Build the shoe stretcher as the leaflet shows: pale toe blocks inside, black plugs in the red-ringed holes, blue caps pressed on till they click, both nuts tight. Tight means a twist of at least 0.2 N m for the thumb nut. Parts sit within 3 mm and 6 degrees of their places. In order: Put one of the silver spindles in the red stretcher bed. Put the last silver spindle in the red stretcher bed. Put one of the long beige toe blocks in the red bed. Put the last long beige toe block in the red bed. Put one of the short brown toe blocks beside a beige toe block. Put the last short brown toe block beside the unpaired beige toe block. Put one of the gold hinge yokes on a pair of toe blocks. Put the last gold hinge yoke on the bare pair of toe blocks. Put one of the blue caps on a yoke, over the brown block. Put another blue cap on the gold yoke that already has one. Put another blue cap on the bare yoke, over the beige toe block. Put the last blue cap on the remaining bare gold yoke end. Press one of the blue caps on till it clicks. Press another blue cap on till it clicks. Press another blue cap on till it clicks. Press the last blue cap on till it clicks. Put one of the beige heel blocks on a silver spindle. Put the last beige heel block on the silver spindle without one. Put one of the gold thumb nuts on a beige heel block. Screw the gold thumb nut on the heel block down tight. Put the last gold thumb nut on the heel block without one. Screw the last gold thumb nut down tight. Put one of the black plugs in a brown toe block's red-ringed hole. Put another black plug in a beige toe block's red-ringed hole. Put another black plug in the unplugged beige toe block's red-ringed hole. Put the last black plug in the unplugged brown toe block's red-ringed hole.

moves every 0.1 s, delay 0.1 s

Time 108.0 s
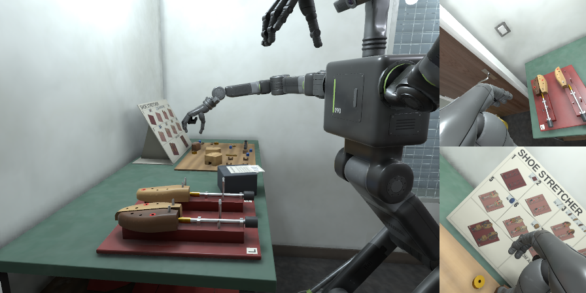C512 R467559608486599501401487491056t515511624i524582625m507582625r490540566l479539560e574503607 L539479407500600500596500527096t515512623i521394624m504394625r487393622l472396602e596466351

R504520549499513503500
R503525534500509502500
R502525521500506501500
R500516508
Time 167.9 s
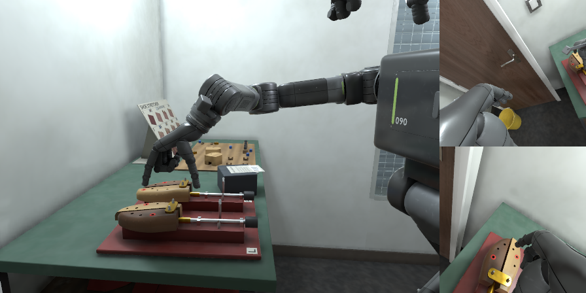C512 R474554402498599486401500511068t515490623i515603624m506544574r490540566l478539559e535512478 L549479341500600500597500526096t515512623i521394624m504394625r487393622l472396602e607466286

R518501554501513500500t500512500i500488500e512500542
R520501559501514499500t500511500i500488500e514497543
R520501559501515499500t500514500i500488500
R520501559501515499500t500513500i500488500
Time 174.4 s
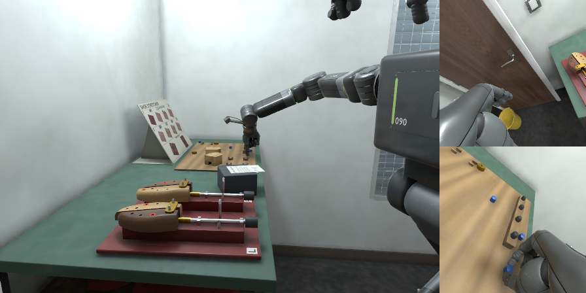C512 R534583591501600499521500598003t516534624i516560626m507544572r490540563l478539557e598503546 L550479342500600500597500526096t515512623i521394624m504394625r487393622l472396602e607467286

R499452497m500500497l501501498
R498445493500499500500r500501498l500501498
R493447482500494500500
R486455468500489500500
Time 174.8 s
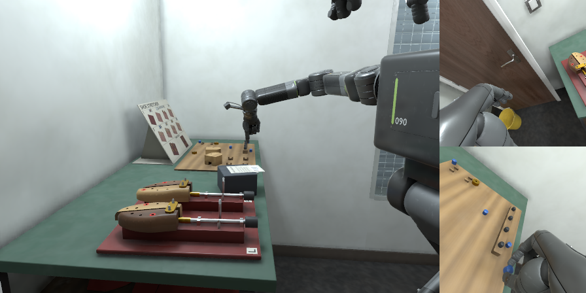C512 R534565589500600500520500598003t515534625i516560626m507544568r490541561l479540555e603500547 L550479342500600500597500526096t515512623i521394624m504394625r487393622l472396602e607467286

R481472455500485499500t500506498i500494498m500500499
R478485448500483499500r500501499
R476496443500481500500t501507498i501493498m500500498l500500499
R476500443500481500500r500501498
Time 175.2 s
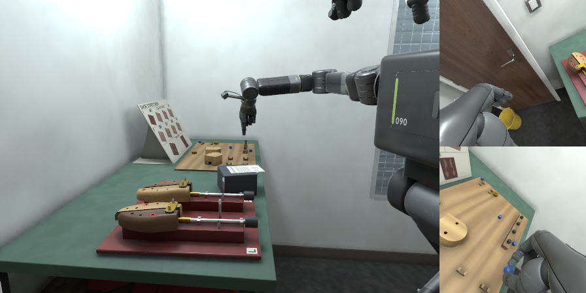C512 R526555572501600500500500600003t515534624i516560626m507544568r490541560l478541554e605499547 L550479342500600500597500526096t515512623i521394624m504394625r487393622l472396602e607467286

R477500443500481500500m500500498
R477500443499481500500
R476500443499480500500i500494498
R476500443500480500500
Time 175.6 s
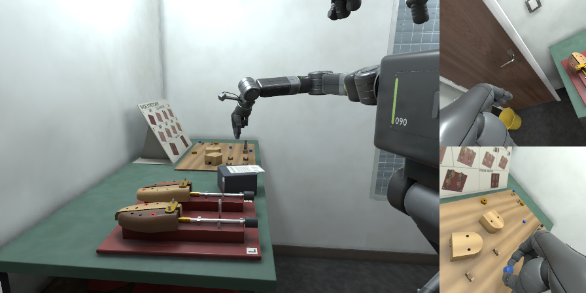C512 R517555550500600500474500596003t515534624i516560626m507544566r490542558l478541553e601500546 L550479342500600500597500526096t515512623i521394624m504394625r487393622l472396602e607466286

R477499444500481500500m500500501
R477500443500482500500
R477500443499481500500e471506492
R477500444499481500500
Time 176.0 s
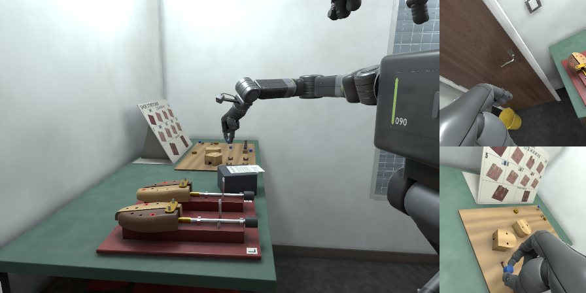C512 R508555527501600501449500586003t515534624i516560625m507544566r490542558l478540553e592504544 L550479342500600500597500526096t515512623i521394624m504394625r487393622l472396602e607466286

R477499444500481500500
R477501442500481500500
R477500444500481500500
R477500443499480500500
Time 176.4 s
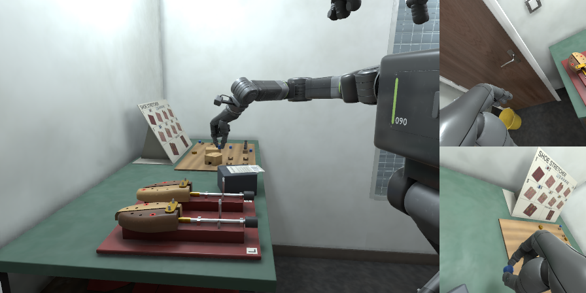C512 R499556505501600501429500570003t515534624i516560625m507544566r490542558l478540553e579507539 L550479342500600500597500526096t515512623i521394624m504394625r487393622l472396602e607466286

R477500444499481500500e468506480
R477499444499481501500i501493498m500500499e468504478
R477499444500481501500e468504476
R478500444500481500500e469505474
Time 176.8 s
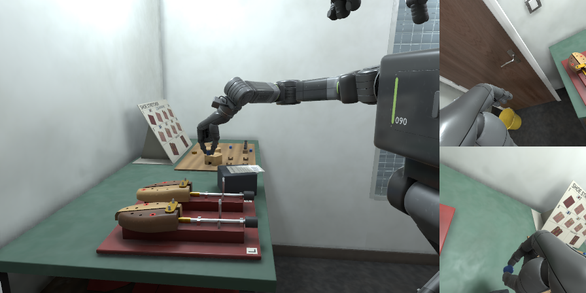C512 R490556483501600500413500549003t516534624i516560625m507544566r490542558l478540553e566509531 L549479342500600500597500526096t515512623i521394624m504394625r487393622l472396602e607466286

R478500444500481500500e470504472
R478500443500481500500
R478501445499481501500
R479503446499482501500
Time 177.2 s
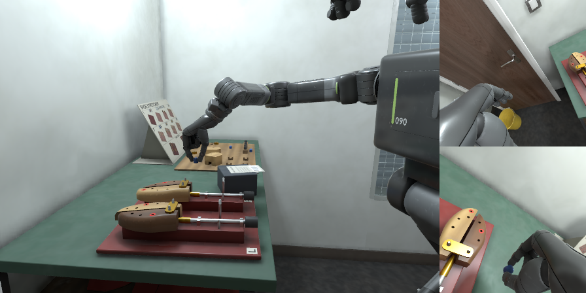C512 R481556460501600501403501525003t516534624i516560625m507544566r490542558l478540553e554511520 L549479342500600500597500526096t515512623i521394624m504394625r487393622l472396602e607466286

R484508459499486501500
R490511472500490500500
R495508487
R499503496
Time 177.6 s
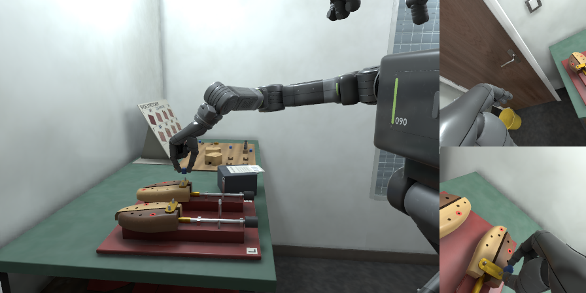C512 R475560445501600501400501507003t516534624i516560625m507544566r490542558l478540553e546514509 L549479341500600500597500526096t515512623i521394624m504394625r487393622l472396602e607466286

R501500501499500501500
hold
hold
R502499501501500500500
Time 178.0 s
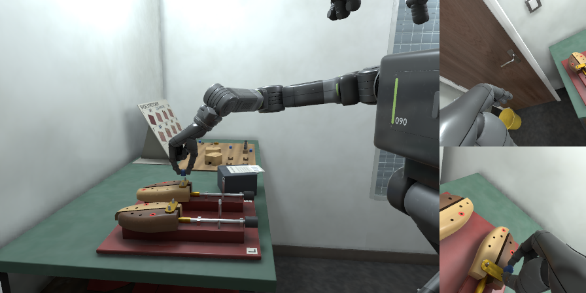C512 R475560445500600500400500506003t516534624i516560625m507544566r490542558l478540553e546515508 L549479342500600500597500526096t515512623i521394624m504394625r487393622l472396602e607466286

R504500501502500501500
R505501501502500501500
R504502501
R502502501501500500500
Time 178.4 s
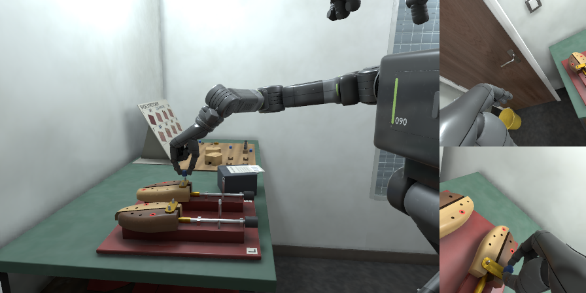C512 R476561445500600502400499506003t516534624i516560625m507544566r490542558l478540553e546515508 L549479342500600500597500526096t515512623i521394624m504394625r487393622l472396602e607466286

R501503501
hold
R501502501
R501502500
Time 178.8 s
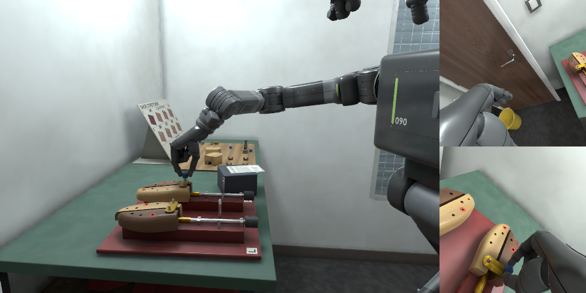C512 R476562445500600503400499506003t516534624i516560625m507544566r490542558l478540553e546515508 L549479342500600500597500526096t515512623i521394624m504394625r487393622l472396602e607466286

R501503500
R501502500
R501502501
R501502500
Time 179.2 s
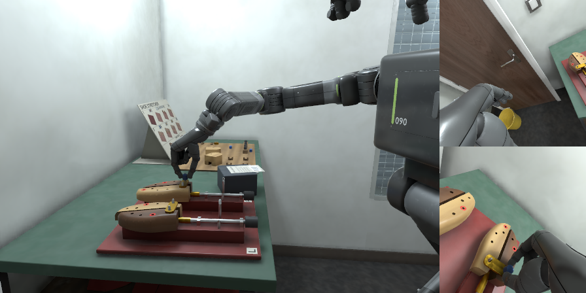C512 R476564445500600503400499506003t516534624i516560625m507544566r490542558l478540553e546516508 L549479342500600500597500526096t515512623i521394624m504394625r487393622l472396602e607466286

hold
R501500500
hold
hold
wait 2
